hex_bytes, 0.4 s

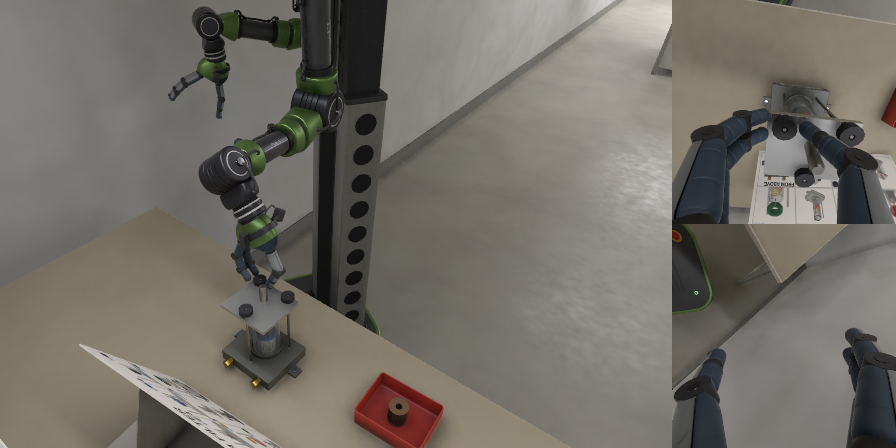R -390 610 1400, -48 85 -20, -79 -52 -33, 126, tips 0 -75 146, 12 74 147, -12 74 147. L -130 700 757, 0 100 -1, 82 0 -57, 32, tips 0 25 146, 12 -24 146, -12 -24 146. Base. Camera 882, 2 59 80, 100 -4 0

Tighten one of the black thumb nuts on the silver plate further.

8038048038008008000008008008008008008008008008007FE80680D7F08054AEBE0800800800800800800800800800800800800
